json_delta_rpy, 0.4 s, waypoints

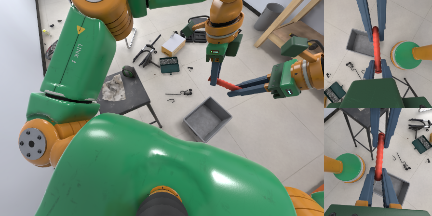R 355 -147 881, 8 49 -87, 98 -19 -1, 15. L 369 -77 895, -7 -33 -94, -98 18 1, 15. Head 19 69. Camera 106 17 1195, 34 12 -93, 33 -95 0

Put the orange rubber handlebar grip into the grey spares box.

{"right": {"position": {"x": -1.1, "y": 0.8, "z": -0.3}, "rotation": {"roll": -0.1, "pitch": 0.0, "yaw": 0.6}, "grip": 0.00}, "left": {"position": {"x": 0.5, "y": -0.5, "z": 0.0}, "rotation": {"roll": 0.1, "pitch": 0.1, "yaw": 0.0}, "grip": 0.70}}
